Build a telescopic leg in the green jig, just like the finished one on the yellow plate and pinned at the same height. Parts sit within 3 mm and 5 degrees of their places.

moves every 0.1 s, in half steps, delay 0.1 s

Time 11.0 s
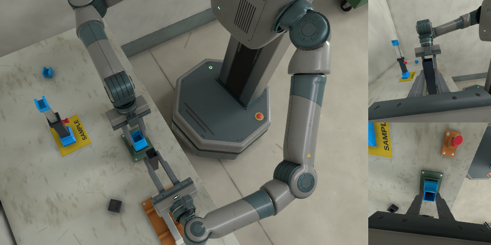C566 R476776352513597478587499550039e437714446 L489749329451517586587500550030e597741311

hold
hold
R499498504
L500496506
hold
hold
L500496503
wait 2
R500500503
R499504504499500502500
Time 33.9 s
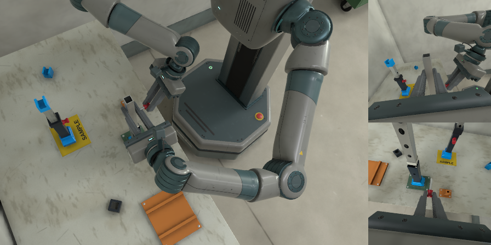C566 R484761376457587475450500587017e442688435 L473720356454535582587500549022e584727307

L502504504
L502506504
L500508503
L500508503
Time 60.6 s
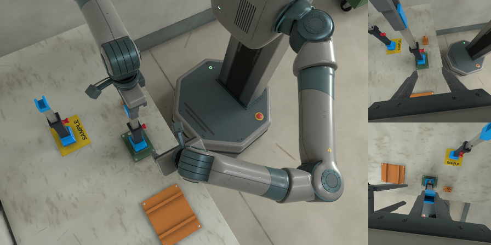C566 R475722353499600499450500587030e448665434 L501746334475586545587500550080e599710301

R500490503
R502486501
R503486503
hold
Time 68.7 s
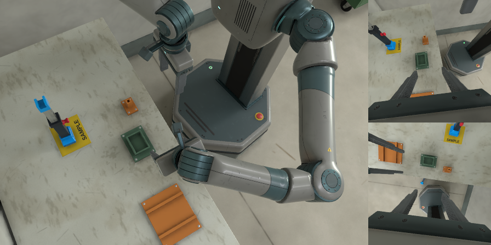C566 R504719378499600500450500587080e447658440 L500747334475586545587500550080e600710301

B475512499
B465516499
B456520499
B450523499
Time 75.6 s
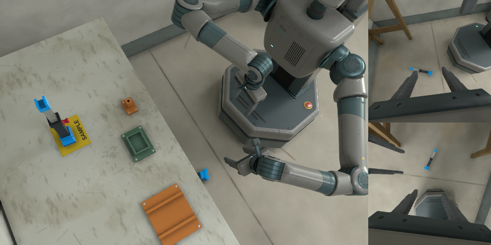C566 R575801398499600500451500587080e518740460 L571828354475586545587500549080e670791320

R500550503e498552499 L500550503e497552500
R500546503e500550500 L500548503e497550500
R502546501e501552498 L500548503e497550500
R502548501e501554498 L502548501e497552500
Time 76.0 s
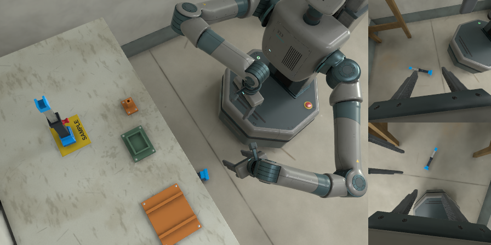C566 R575810398499600500451500587080e518748461 L571838355475586545587500549080e670800320

R502550501e500556497 L500548500e497554500
R500548503e498554499 L500546500e497552500
R500550503e498554499 L499548502e497552500
R500548503e500552500 L500548503e497552500
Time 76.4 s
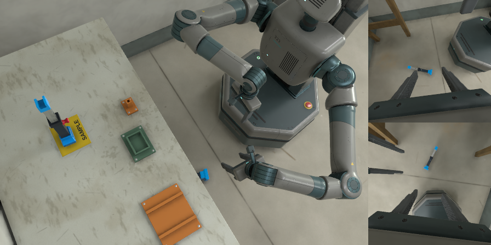C566 R575819398499600500451500587080e518758460 L571847354475586545587500549080e670810320

R499550502e500554500 L500550503e497554500
R499550502e500556500 L500550503e497554500
R500552503e498558499 L500550503e497556500
R502552501e500556497 L502550501e497554500
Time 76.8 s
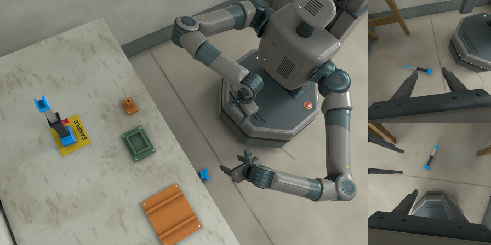C566 R575829398499600500451500587080e518767461 L571856355475586545587500549080e670819320

R502550501e500554497 L502550501e499554502
R502546501e498550499 L500546500e497550500
R500546503e498550499 L499546502e497548500
R499544502e500550500 L499544502e497546500
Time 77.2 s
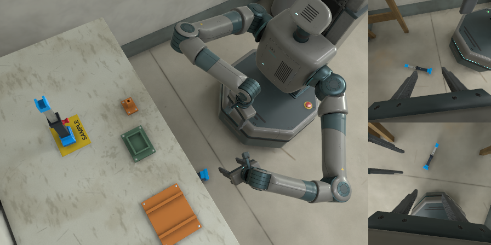C566 R575838398499600500451500587080e518776460 L571865354475586545587500549080e670828320

R499548502e500552500 L500548503e497550500
R499550502e500554500 L502548501e499554502
R502550501e498554499 L502548501e499554502
R502544501e498550499 L500544500e497548500
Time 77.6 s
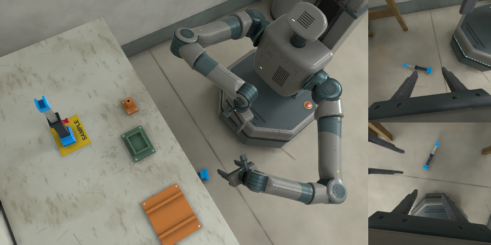C566 R575847398499600500451500587080e518785460 L571874355475586545587500549080e670837320

R502540501e501548498 L500542500e497546500
R500538503e500548500 L499540502e497546500
R500534503e502544501 L500534503e497544500
R499526502e502534501 L500524503e497534500
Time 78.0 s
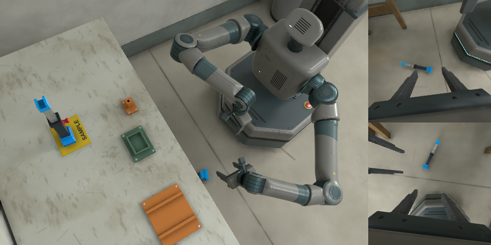C566 R575854398499600500451500587080e518793460 L571882355475586545587499549080e670845320

R500514500 L502514501
L500504500
hold
hold
R500502503
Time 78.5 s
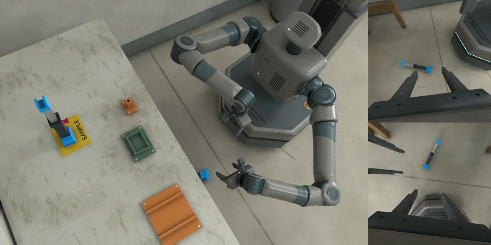C566 R575856398499600500451500587080e518795461 L571884355475586545587500549080e670847320

hold
hold
R493512502500504497503 L495510503500494500503
R483526501500510497495 L486524507498488499495
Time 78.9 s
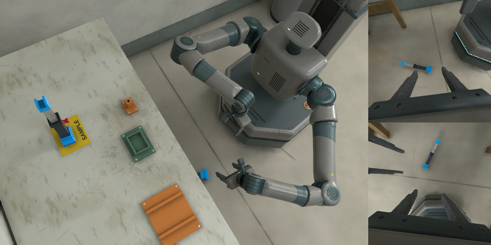C566 R575857398499600500451500587081e518796461 L571884355475586545587500549081e670848320

R469550502499518492500 L472548508498476499500
R458570503499526489495 L460566510498466499495
R446590504500532487500 L453582515500460497500
R444598504499534486496 L449586519498456499496
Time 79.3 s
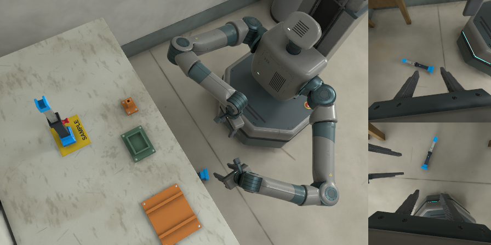C566 R569866398505600499462502593070e511805465 L566893356469586540578499562071e669853321

R441604504499536486500 L448588521498454499500
R441604504499536486495 L448588521497454497496
R439606503499536486500e465578549 L447586518498454499500
R438606502499536486496 L447586518498454499497e463546518
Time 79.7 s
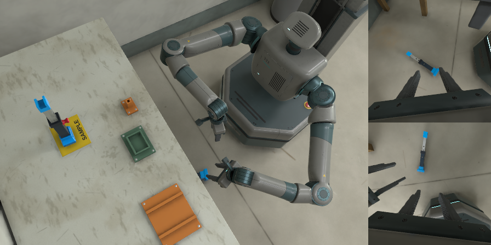C566 R558885399514599497484505599061e504820474 L556910359461588529558498582063e664861324

R436606503499536486500 L447586515498454499500
R439604506499536486500 L446586514497454497500
R440606509499538486500 L449590514497454497500
R438604510499538486500 L449588514497454497500
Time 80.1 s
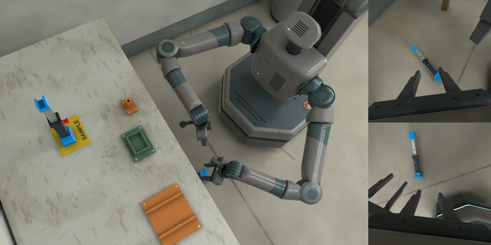C566 R547905399522597493508505600057e499834483 L547926362456588517532498595060e656870328

R437602509499536486500 L451586513497454500500
R435600507499536486503 L454586513497454500500
R436600503499536486500 L457584513497456497500
R436600500498536487495 L458582512497458497500
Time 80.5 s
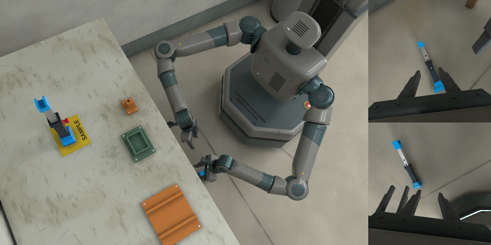C566 R536924401529595488531503595060e498848492 L538942365455589503504499600060e647882336

R442596500498534487500 L468578509498468499500
R448590502499530489500 L479574506498478499500e473542537
R462578504499522492500 L490558502497488500500e486528525
R476568503498514496500 L496540502
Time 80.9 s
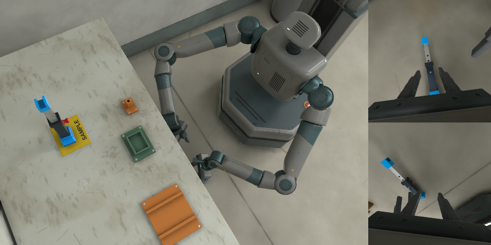C566 R526939401533592482548500588055e499857496 L532955366456590494486499599060e642889342

R489552501 L500522500
R496538499
R498520499
R500508500
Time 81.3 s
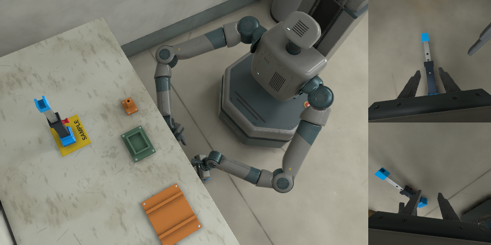C566 R523951401534592479553500585055e501864497 L532961366456590492484500599060e641891344

hold
hold
hold
hold
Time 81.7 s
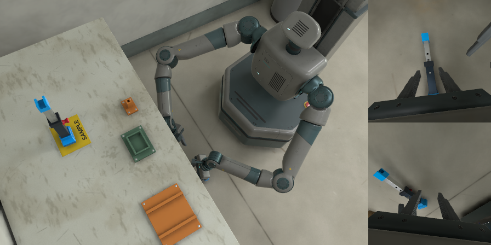C566 R523951401534592479553500585055e501864497 L532961366456590492484500599060e641891344

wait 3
R500496497500502500500 L498498499
hold
hold
R500498500
hold
hold
L500510500
L502524501502498501500
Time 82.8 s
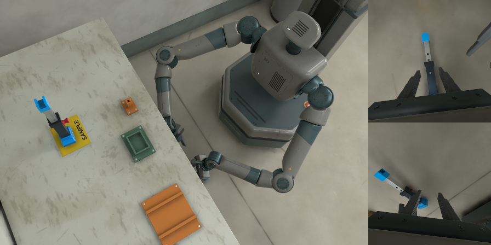C566 R523951401534592479554500584055e501864497 L532961366456590492484500599060e641891344

L502542501
L502550501
L502554501
L500552503
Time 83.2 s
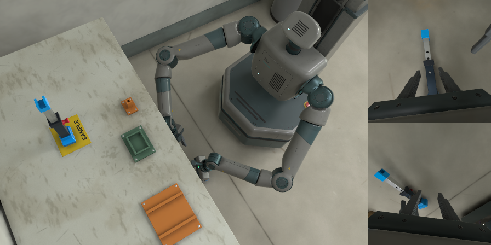C566 R523951401534592479554500584055e501864497 L532967366456589493483500599060e642894346

L499542502500500500500
L500532503
L500516503
hold
